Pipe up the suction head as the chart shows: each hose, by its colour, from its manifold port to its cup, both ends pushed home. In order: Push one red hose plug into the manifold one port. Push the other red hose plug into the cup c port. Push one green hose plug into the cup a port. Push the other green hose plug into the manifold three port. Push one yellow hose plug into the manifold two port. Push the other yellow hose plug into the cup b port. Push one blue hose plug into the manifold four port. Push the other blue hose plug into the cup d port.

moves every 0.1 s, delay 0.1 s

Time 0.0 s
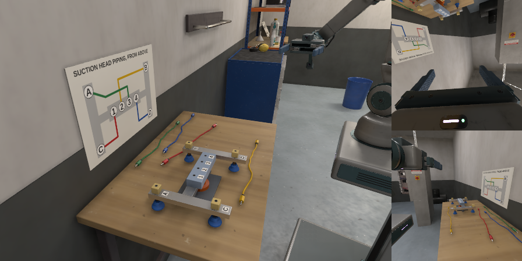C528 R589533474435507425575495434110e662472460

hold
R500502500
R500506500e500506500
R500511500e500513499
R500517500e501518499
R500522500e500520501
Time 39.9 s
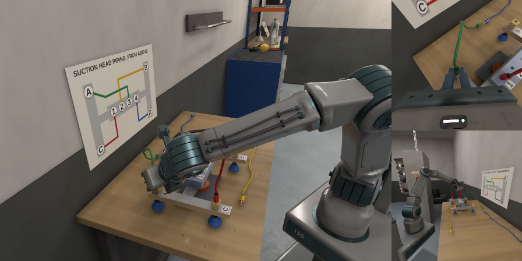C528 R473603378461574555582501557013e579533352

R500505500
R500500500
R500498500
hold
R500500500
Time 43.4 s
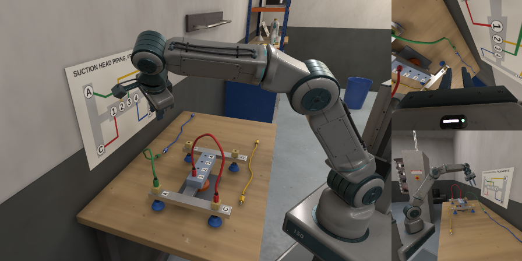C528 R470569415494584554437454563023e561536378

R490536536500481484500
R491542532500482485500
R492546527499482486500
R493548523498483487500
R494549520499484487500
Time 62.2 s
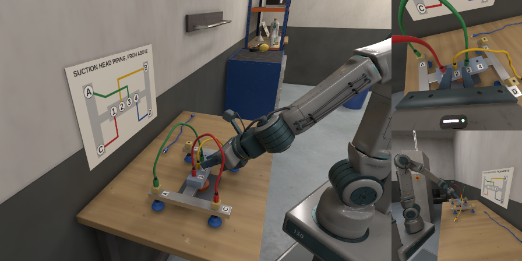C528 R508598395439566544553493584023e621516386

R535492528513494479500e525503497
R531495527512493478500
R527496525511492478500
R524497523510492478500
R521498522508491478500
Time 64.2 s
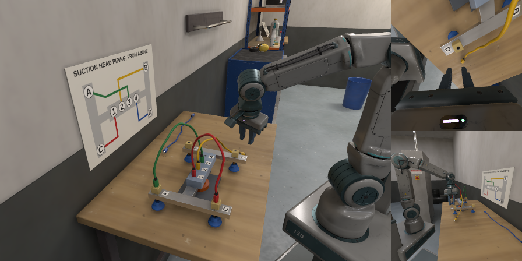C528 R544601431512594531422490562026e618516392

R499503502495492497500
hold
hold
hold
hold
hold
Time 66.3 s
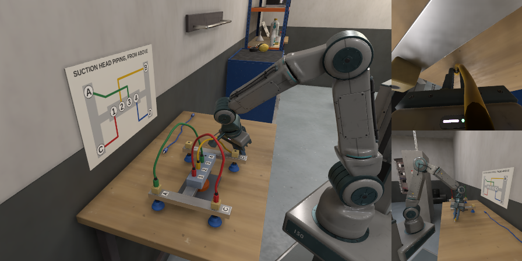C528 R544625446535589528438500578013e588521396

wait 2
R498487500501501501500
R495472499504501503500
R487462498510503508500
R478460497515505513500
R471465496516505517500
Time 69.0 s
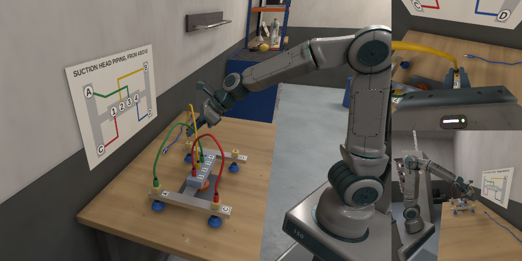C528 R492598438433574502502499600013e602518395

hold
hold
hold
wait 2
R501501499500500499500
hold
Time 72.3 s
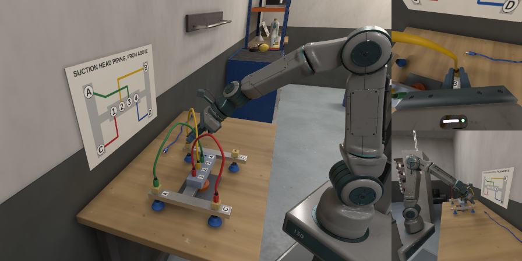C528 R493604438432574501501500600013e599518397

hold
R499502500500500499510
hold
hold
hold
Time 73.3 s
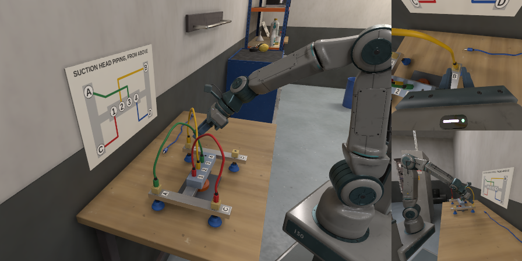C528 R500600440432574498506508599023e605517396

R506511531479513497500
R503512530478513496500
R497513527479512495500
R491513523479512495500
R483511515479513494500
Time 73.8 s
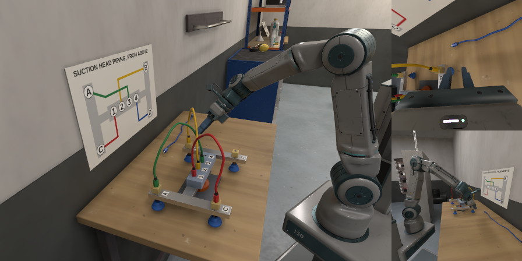C528 R502606455436575485531544584023e593520403

R478507507480513493500
R475504499480513492500
R476502494480512492500
R477500491480512491500
R478499491480512490500
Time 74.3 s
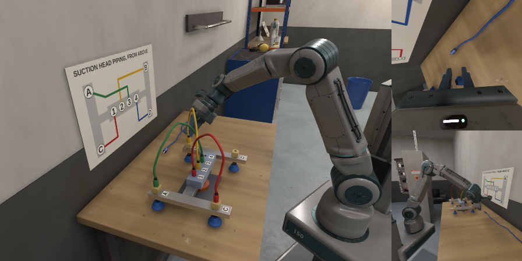C528 R490609457441575471556564552023e577528410

R480499492481512490500
R480500494481512489500
R481499495481512488500
R481498497482512487500
R482497499483512486500
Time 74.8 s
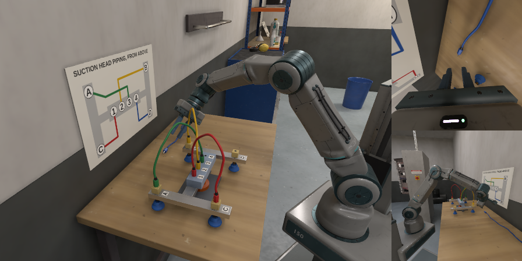C528 R478609453449574457578562513023e565536414

R483498501483511486500
R484500504483511486500
R487503506483511485500
R491508505484511484500
R493512503485510483500
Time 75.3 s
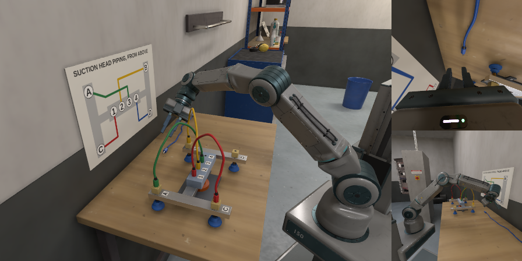C528 R470609455458571443591536479023e554548422

R496514501485510482500
R498515501487509483503
R499517501490507487500
R499516500494504492500
R500509500
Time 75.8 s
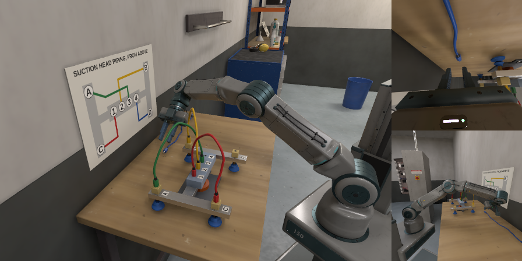C528 R469618455469567433591502459026e547561430

R500502500499500499500
hold
hold
hold
hold
R501504498501500500496
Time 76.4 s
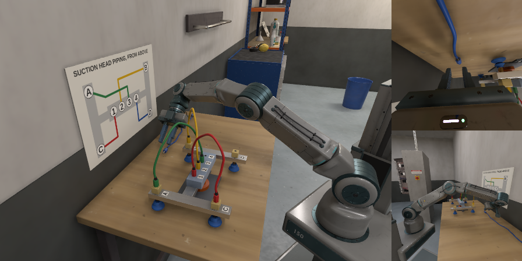C528 R468619455470567432591500459026e546564432

R502509496501499500500
R503511496501498500500
R502513497
R501510498
R500506499
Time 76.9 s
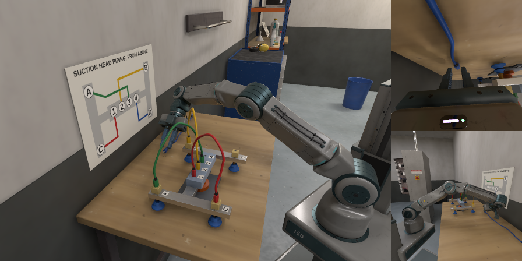C528 R469624454471568433592500460022e546564430

R500503500
hold
R500500500500500500477
hold
hold
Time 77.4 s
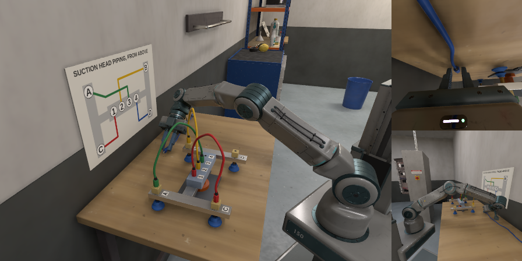C528 R469626454471568433592500460017e545564430

hold
hold
hold
R504487500501499503500
R510474500503498506500
R522470501507495512500
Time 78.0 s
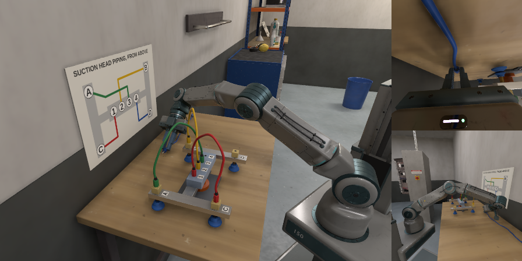C528 R470624454470568433592502461013e546562430

R532476502510493517500
R538483502512492519500
R540489501514492519500
R539493499515492517500e532466480
R537492497516491516500
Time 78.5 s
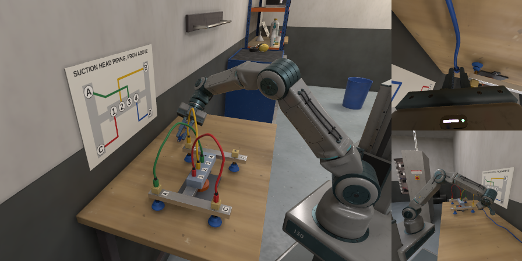C528 R487612454456569442590536475013e562541421

R533490494517491516500
R530487491517491515500
R526485487518491514500
R522485485518491513500
R517485481519491512500
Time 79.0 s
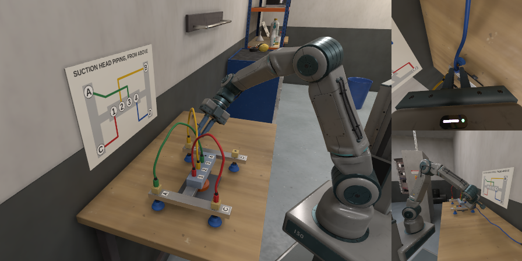C528 R504606450444570456576564506013e582526410

R512485479520491511500
R508487477520491510500
R506488477521491509500
R503489477521491508500
R501490477522491507500
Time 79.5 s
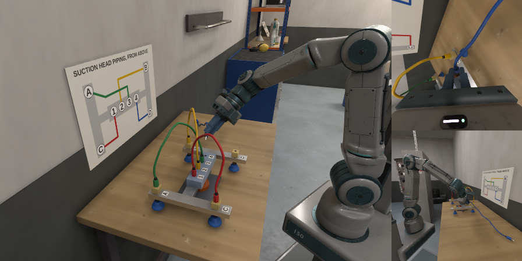C528 R510599439436572473558569544013e605518398

R500492478522491506500
R499493478522491504500
R498494479522491503500
R498495480522491502500
R498496480522491501500
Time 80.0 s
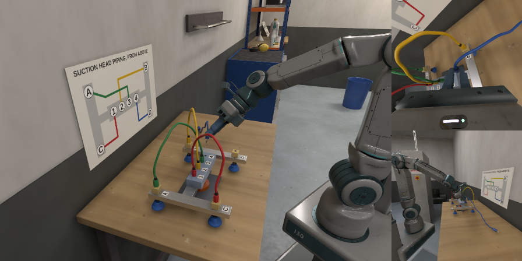C528 R510594427432573491541547578013e621516393

R498497480523490499500
R498500482523490498500
R498504484521491498500
R499509487516493498500
R499513491510495498500
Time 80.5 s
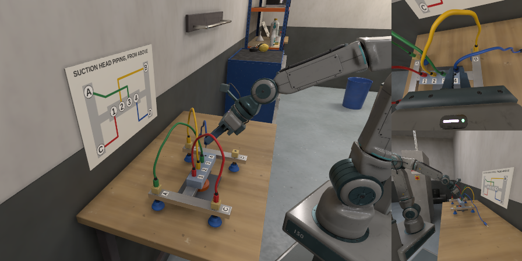C528 R508594417434574510525510596013e627517388

R500510496505498498500
hold
hold
hold
hold
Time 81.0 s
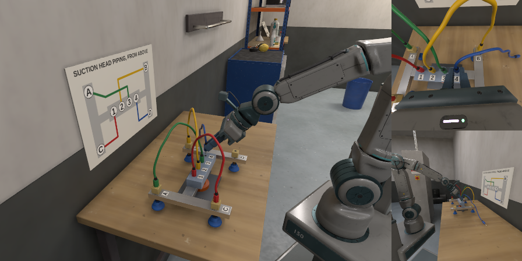C528 R508597414435575514521500598013e625517387

hold
R499501500
R499502500
R499503500
R500504500
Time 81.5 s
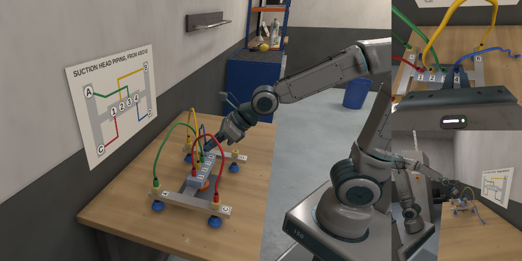C528 R508598414435575514521500598013e625517387

R500506499
R500509500
R500512500
R500515500
R500514500
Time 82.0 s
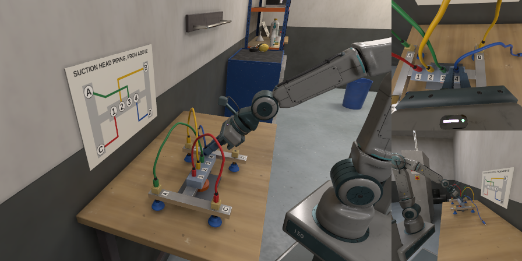C528 R508601414434574514521500598013e624516387

R501515500
hold
hold
R500504500
R500499500
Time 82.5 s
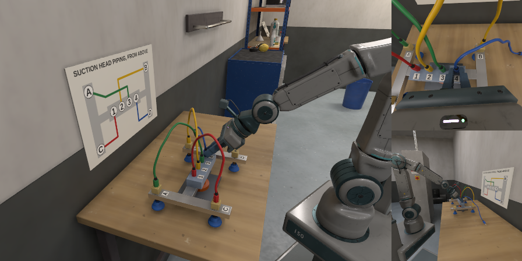C528 R508603414433573514521500598013e623516388

R500498500
hold
R500499500
R500500500
hold
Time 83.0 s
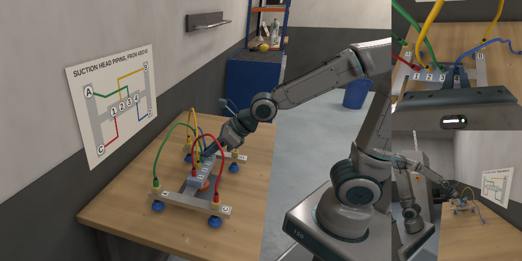C528 R508603414435575514521500598013e622517388

hold
R500501500500500500511
hold
hold
hold
R507495499501499500500
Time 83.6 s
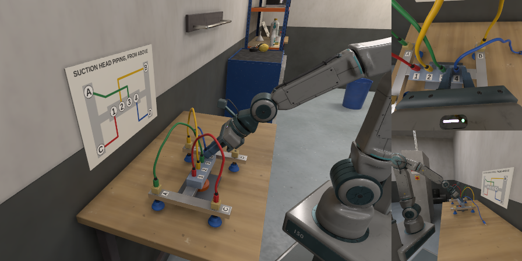C528 R508603414435575514521500598024e622516388

R520486497502498499500
R530481506506495496500
R533483524510490492500
R528488540513486489500
R522491549514485488500
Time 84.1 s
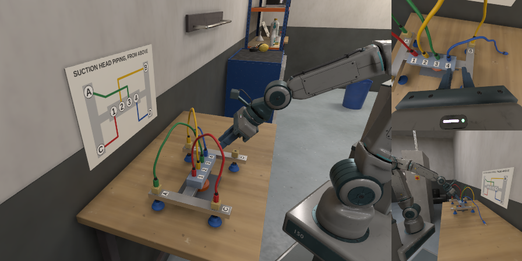C528 R521596420439578515509488599024e635518386

R513495552515484488500
R504497551515484487500
R497499549515484487500
R493500547514484487500
R491501544513484486500
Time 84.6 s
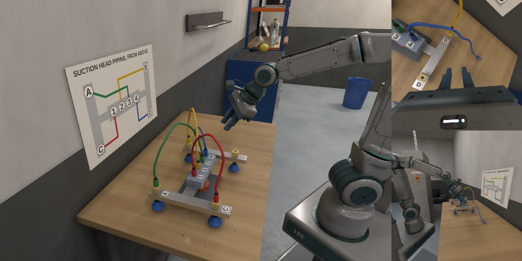C528 R525593447453586521474464590024e628517392

R488503541513484486500
R485506536513484486500
R483508533513484485500
R482510529512484485500
R480512525511484485500
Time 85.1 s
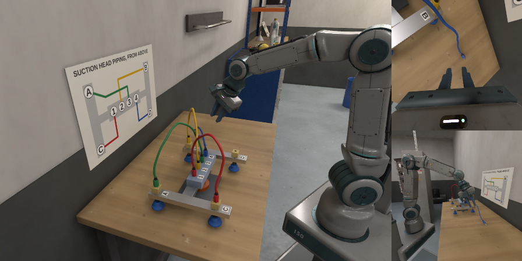C528 R518596467471591529437459566024e604517396

R479514521510485484500e460511510
R480517517510485483500
R482519515509485483500
R484520512509484483500
R487522510508485482500
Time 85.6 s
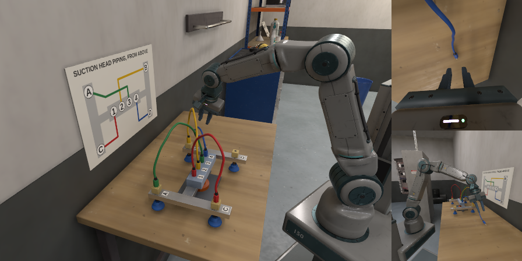C528 R507605477490592539411475537024e582524402

R490523507507485482500
R493524505506488484500
R497523503504492489500
R499517501502495493500
R500508500
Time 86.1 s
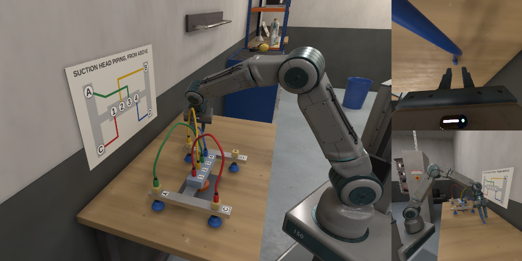C528 R504618481506588547401499515024e567532403

hold
hold
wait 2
R500504500499500500497
R501509500
R501512500
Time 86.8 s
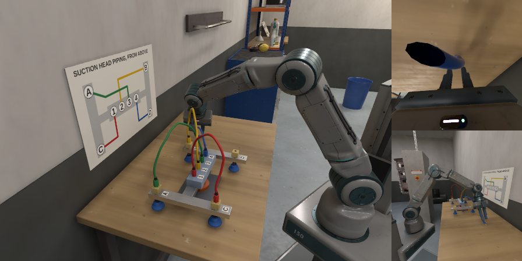C528 R504620480507588547401500514021e565533404

R501512500
R500510500499500500500
R500507500
hold
hold
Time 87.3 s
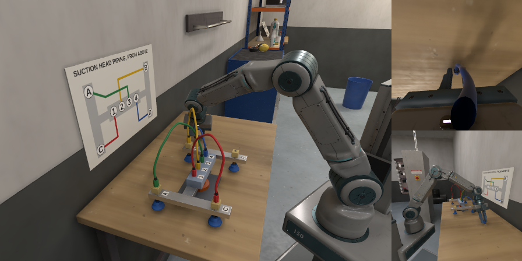C528 R504625481507589546401501514021e564534404

R500500500500500500479
hold
hold
hold
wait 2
R501488498500502503500
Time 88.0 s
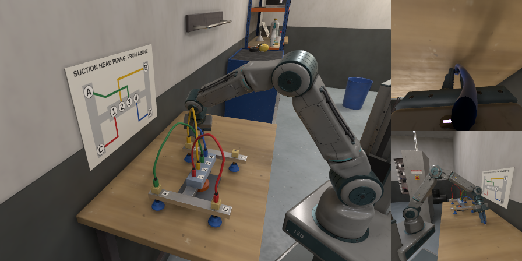C528 R504625481507589546401501514013e563534404

R502476497499505506500
R504473494496509512500
R504477492494513516500
R506479488492514518500
R508479485491514518500
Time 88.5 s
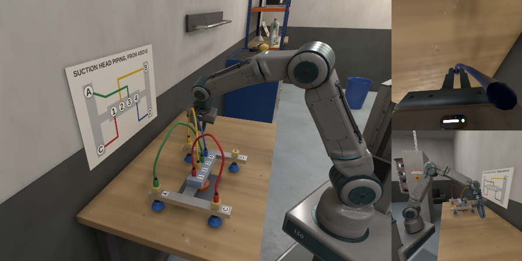C528 R505614477496591540406482530013e572529403

R509481483490515518500
R510483480489515517500
R511484478489515517500
R513485475488514516500
R514486473486514515500
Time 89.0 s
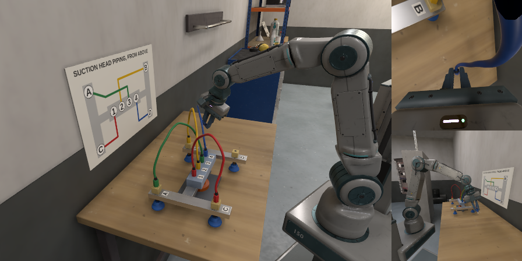C528 R510604467474592528429462559013e591521400

R515487471485514515500
R517489469484513514500
R518490467483513513500
R518491465482513512500
R519491462482512511500
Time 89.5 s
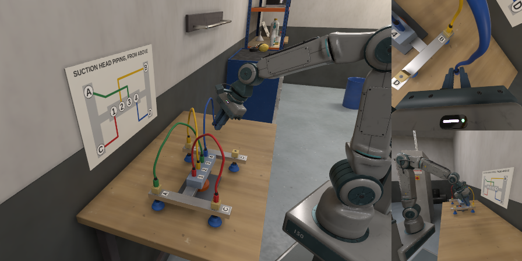C528 R519598450454588511458468585013e612517395

R521492460481511510500
R521494460481511509500
R520498463482509508500
R517502468485507506500
R512507477490505503500
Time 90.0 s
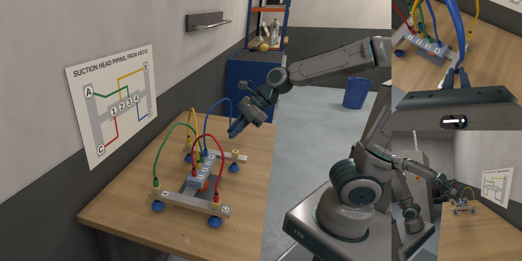C528 R530595429439579494482493598013e636518390

R507511485495502502500
R503508494498501501500
R501503499499500500500
hold
R500500500
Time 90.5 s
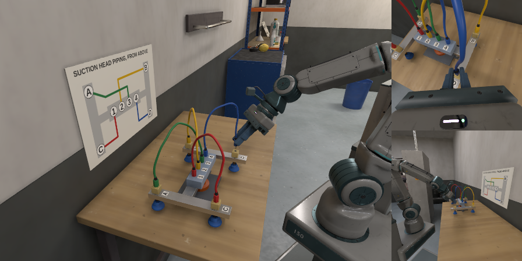C528 R532598424437577490485500599013e642519389

hold
R500501500
R500503500
R500504500
R501505500
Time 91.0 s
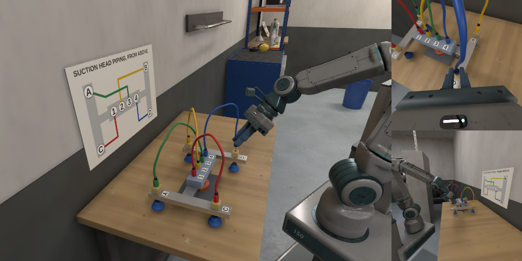C528 R533599424437577490485500599013e642519389

R500507500
R500509500
R500512501
R500515500
R499514500
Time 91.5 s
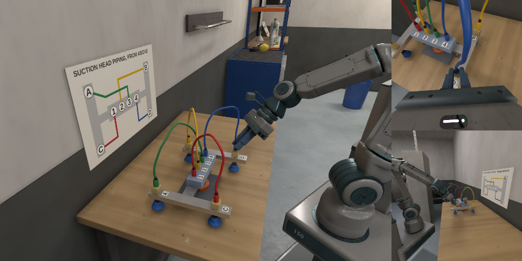C528 R533603424436576490485500599013e641519391

R499514500
hold
hold
R499505500
R500500500
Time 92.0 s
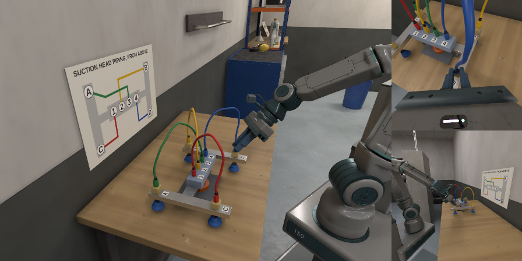C528 R533604424435575490485500599013e640519392

R500499500
hold
R500500500
R500501500
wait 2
R500501501500500500510
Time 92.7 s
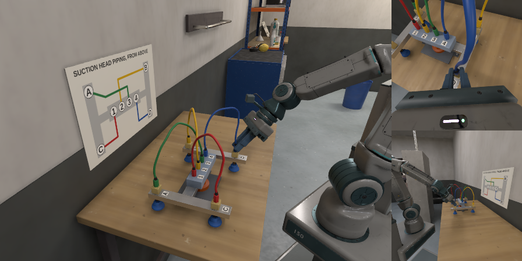C528 R533604424436577491485500599013e640519391

hold
hold
hold
R506496501
R518488505
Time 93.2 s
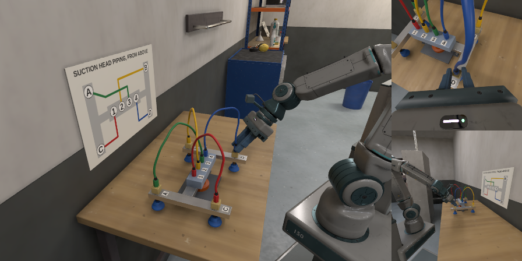C528 R533604424436577490485500599023e640519391

R521486505e518505486
R511492503e504501485
Re493498487
R499501500e491498489
Re492499489
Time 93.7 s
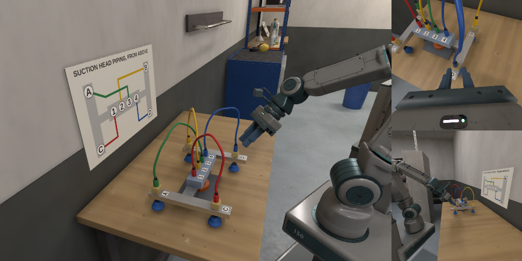C528 R539600425436576490485500599023e644520385

R502499502500500500506e493499489
R514495516e498500491
R527489530500500500514
R533487537
R531489537500500499510
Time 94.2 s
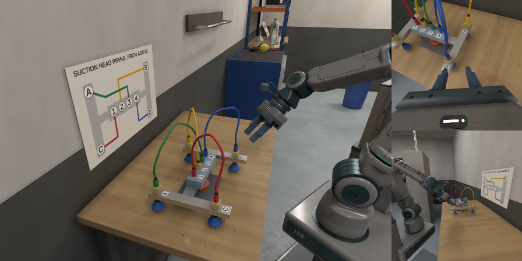C528 R547597434436576490485500599043e643520380

R528491534
R524492530500500500506
R519494524
R514496518e492498502
R507498510e494498500
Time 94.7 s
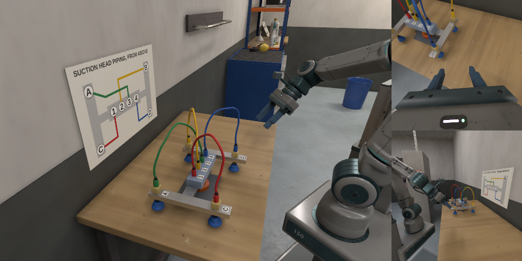C528 R560592450436576490485500599059e641520382

R502499503
hold
hold
hold
hold
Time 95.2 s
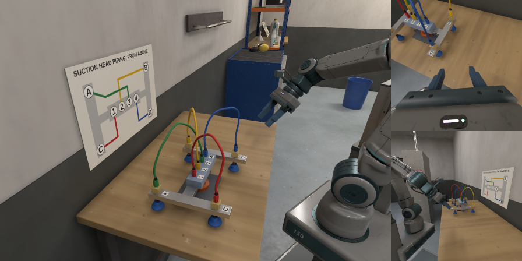C528 R562592451436576490485500599059e640519383

hold
hold
hold
hold
